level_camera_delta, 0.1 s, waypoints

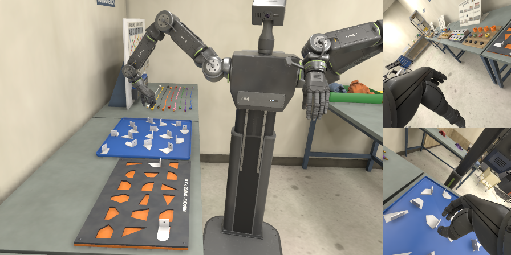R -214 429 1452, -10 98 14, 99 12 -12, 20, tips 13 23 104, 20 56 105, 6 56 105, -8 34 55, -18 33 50. L 357 246 831, 0 100 0, 18 0 98, 81, tips 13 10 103, 18 -89 104, 3 -90 105, -11 -90 102, -24 -88 86. Base. Camera 571, 1 35 94, 100 -4 0

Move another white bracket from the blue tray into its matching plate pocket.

R545513577510502492501t500500500i500500500r500500499l500500500 L501501499500500500500 B500500501
